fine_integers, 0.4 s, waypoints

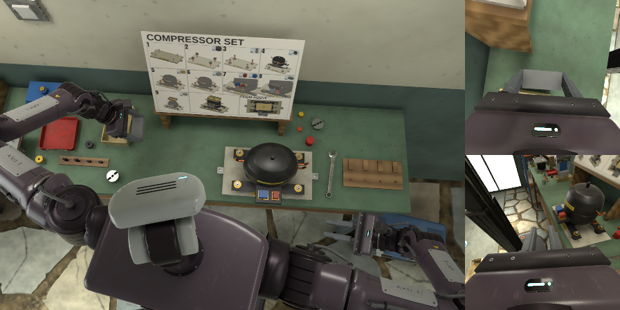R 247 -322 191, 0 92 -40, 100 0 0, 24. L 430 329 89, 13 -48 -87, -96 -27 0, 74. Base. Camera 12 -103 1339, 31 8 -95, 26 -97 0
24721,-32238,19085,-15042,-15078,-9826,2395,43027,32901,8851,22031,-16810,5871,7435,0,0,0

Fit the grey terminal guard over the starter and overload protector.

24731,-32267,19073,-15042,-15074,-9828,2395,33685,24638,13484,25370,-12549,6821,6878,3,2,1
